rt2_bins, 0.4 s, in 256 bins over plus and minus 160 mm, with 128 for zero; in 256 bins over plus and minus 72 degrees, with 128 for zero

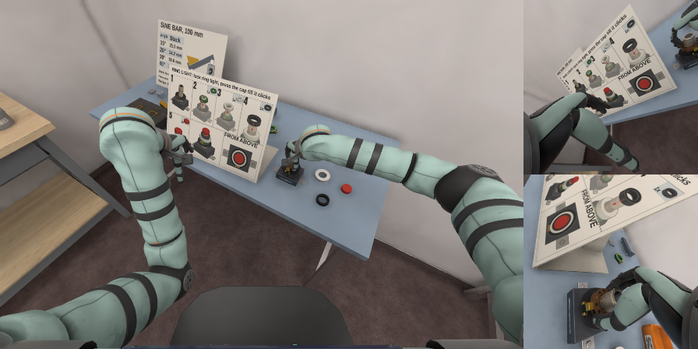R 549 -102 935, 0 0 -100, 98 22 0, 41, tips 13 12 104, 18 65 105, 3 65 106. L 433 193 1064, 0 0 -100, -100 0 0, 81, tips 13 10 103, 18 -89 104, 3 -90 105. Base. Head 0 50. Camera 92 -1 1462, 61 0 -79, 0 -100 0

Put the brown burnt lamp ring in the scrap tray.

0 128 128 135 128 128 128 172 128 128 128 128 128 128 128 128 128 128 128 128 128 128 128 0 128 128 128 128 128 128 128 128 128 128 128 128 128 128
